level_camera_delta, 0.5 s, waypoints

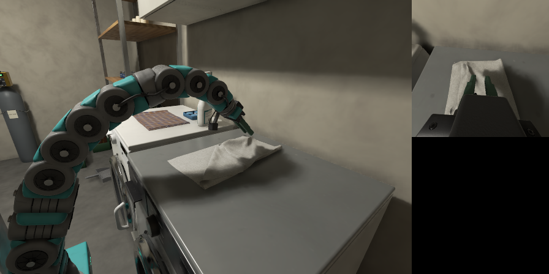R 161 233 665, 62 69 39, 54 -1 -84, 21. Camera 1155, 1 37 93, 100 -2 0

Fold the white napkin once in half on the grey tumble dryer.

R463500330496438504505
